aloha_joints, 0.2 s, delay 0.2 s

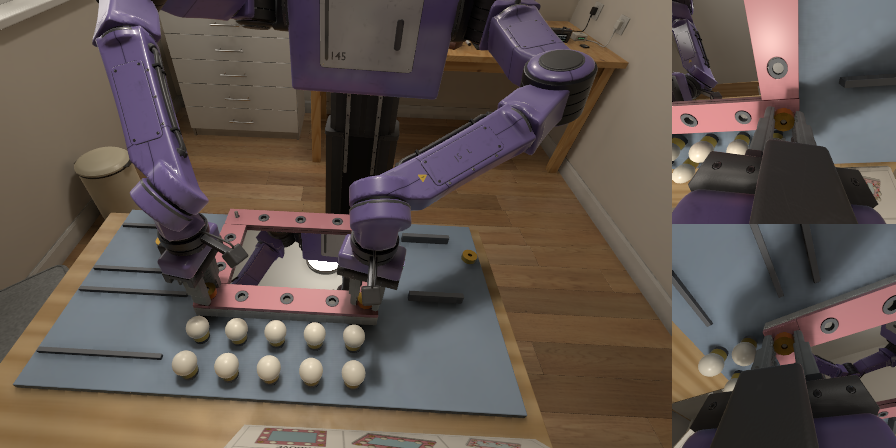R joints 111 24 34 77 -37 -62 144, 583 -233 880, 0 0 -100, -99 12 0, 28. L joints 86 15 76 70 -63 -89 -109, 565 43 881, 0 0 -100, 19 98 0, 27. Torso joints 790. Base. Camera 920 18 1398, -71 -6 -70, -11 99 3
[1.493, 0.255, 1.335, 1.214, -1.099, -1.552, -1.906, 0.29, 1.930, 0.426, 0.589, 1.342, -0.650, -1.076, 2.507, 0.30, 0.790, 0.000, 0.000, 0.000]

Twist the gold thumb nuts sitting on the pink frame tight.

[1.492, 0.255, 1.335, 1.213, -1.099, -1.552, -1.911, 0.45, 1.929, 0.425, 0.589, 1.340, -0.647, -1.078, 2.506, 0.45, 0.790, 0.000, 0.000, 0.000]
